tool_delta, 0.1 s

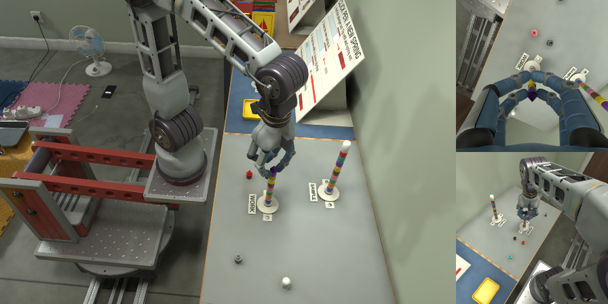R 101 616 524, 0 100 0, 87 0 50, 0, tips 18 -9 144, 18 5 142, -18 14 145, -18 -14 146. Camera 771, 0 74 68, 100 0 0

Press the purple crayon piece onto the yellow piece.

R500500508500500500500t500501499i500499499m500489496r500511496
